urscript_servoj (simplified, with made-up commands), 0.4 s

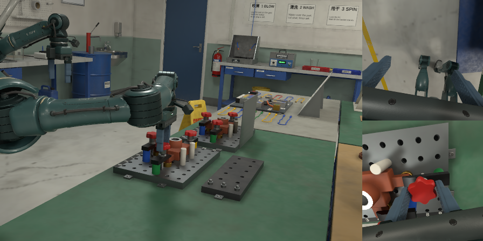R joints 103 49 -96 89 -82 94 -77, 507 -278 106, 0 0 -100, -90 -43 0, 47. L joints 113 46 -79 96 -70 115 -124, 424 226 262, 0 0 -100, 0 -100 0, 110. Torso joints 271. Base. Camera -293 -1078 467, 72 65 -24, 68 -73 7
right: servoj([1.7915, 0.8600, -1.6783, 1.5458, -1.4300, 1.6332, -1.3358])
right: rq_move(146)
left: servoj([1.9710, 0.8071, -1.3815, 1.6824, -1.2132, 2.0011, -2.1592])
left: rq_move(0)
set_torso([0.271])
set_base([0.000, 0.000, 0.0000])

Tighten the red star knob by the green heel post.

right: servoj([1.8104, 0.8562, -1.7071, 1.5425, -1.4176, 1.6211, -0.4607])
right: rq_move(168)
left: servoj([1.9723, 0.8056, -1.3809, 1.6795, -1.2126, 2.0023, -2.1604])
set_base([0.000, 0.000, -0.0001])
